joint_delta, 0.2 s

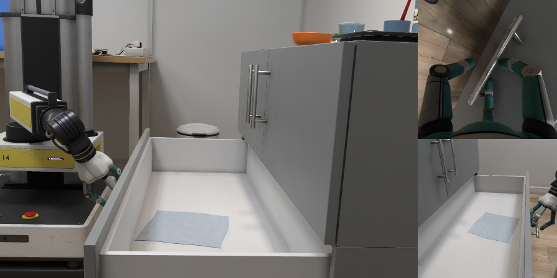R joints -30 10 7 33 -93 -63, 366 341 376, -32 44 -84, 0 88 47, 45, tips 0 -35 147, 28 16 146, -20 16 144. Torso joints 102. Camera 1516 519 765, -98 7 -19, 6 100 4

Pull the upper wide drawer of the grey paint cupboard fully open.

R506507507514474498510t500501500i499499500m481504503
